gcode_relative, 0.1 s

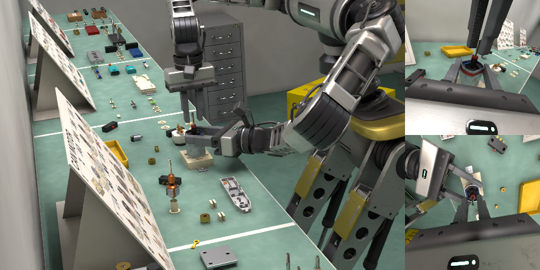R 410 -12 119, 0 0 -100, 100 -1 0, 20. L 408 -10 73, 73 -68 -3, -68 -73 0, 49. Base. Camera 761 1381 642, -24 -90 -37, -96 28 -8

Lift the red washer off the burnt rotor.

T1 G91 G1 X-0.2 Y0.1 Z-2.0 A0.0 B0.0 C0.0 S23.5
T2 G91 G1 X0.0 Y0.0 Z0.0 A0.0 B0.0 C0.0 S39.1
